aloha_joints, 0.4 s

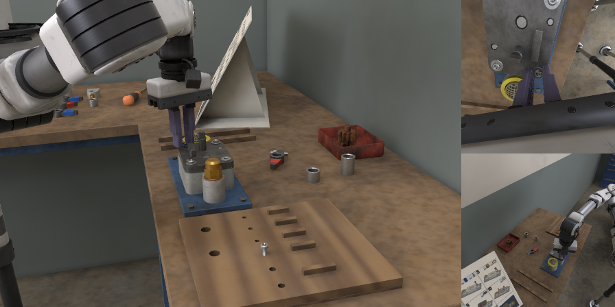R joints 67 110 -75 144 -66 83 146, 510 50 78, 0 0 -100, -92 -38 0, 15. Torso joints 480. Base. Camera 400 -822 383, 21 91 -36, 97 -24 -3
[1.164, 1.921, -1.302, 2.505, -1.153, 1.443, 2.542, 0.13, 0.480, 0.000, 0.000, 0.000]

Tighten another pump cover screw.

[1.124, 1.785, -1.273, 2.508, -1.208, 1.568, 1.859, 0.13, 0.482, 0.000, 0.000, 0.000]
